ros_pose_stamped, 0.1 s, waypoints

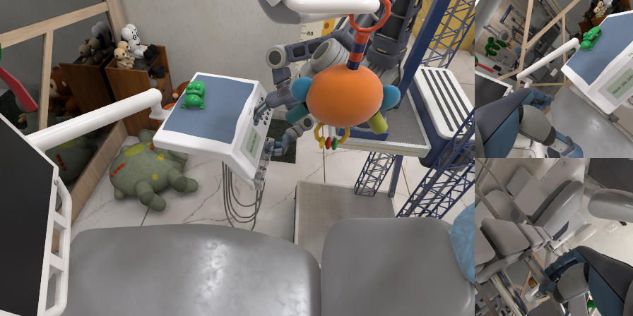R 522 74 788, 96 26 -13, -28 94 -19, 10, tips 11 20 104, 17 43 104, 3 42 105, -9 37 100. L 501 395 1233, 0 0 -100, -100 0 0, 81, tips 13 10 103, 18 -89 104, 3 -89 105, -11 -90 102. Camera 502 1034 1752, 11 -68 -73, -99 -17 0
right_pose: {position: {x: 0.5224, y: 0.0741, z: 0.7885}, orientation: {x: -0.168, y: 0.733, z: 0.023, w: 0.659}}
right_gripper: {position: 0.0096}
right_thumb: {thumb_x: 0.0106, thumb_y: 0.0204, thumb_z: 0.1038}
right_index: {index_x: 0.0172, index_y: 0.0433, index_z: 0.1045}
right_middle: {middle_x: 0.0031, middle_y: 0.0418, middle_z: 0.1054}
right_ring: {ring_x: -0.0093, ring_y: 0.0373, ring_z: 0.0997}
left_pose: {position: {x: 0.5008, y: 0.3952, z: 1.2325}, orientation: {x: 0.707, y: -0.707, z: -0.001, w: 0.001}}
left_gripper: {position: 0.0806}
left_thumb: {thumb_x: 0.0126, thumb_y: 0.0103, thumb_z: 0.1033}
left_index: {index_x: 0.0178, index_y: -0.0890, index_z: 0.1043}
left_middle: {middle_x: 0.0034, middle_y: -0.0895, middle_z: 0.1053}
left_ring: {ring_x: -0.0106, ring_y: -0.0901, ring_z: 0.1021}

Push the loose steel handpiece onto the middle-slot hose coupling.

right_pose: {position: {x: 0.5240, y: 0.0726, z: 0.7861}, orientation: {x: -0.169, y: 0.735, z: 0.024, w: 0.656}}
right_gripper: {position: 0.0000}
right_thumb: {thumb_x: 0.0228, thumb_y: 0.0753, thumb_z: 0.0609}
right_index: {index_x: 0.0147, index_y: 0.0124, index_z: 0.0812}
right_middle: {middle_x: 0.0052, middle_y: 0.0236, middle_z: 0.0928}
right_ring: {ring_x: -0.0087, ring_y: 0.0334, ring_z: 0.0974}
left_pose: {position: {x: 0.5012, y: 0.3955, z: 1.2329}, orientation: {x: 0.707, y: -0.707, z: 0.000, w: 0.000}}
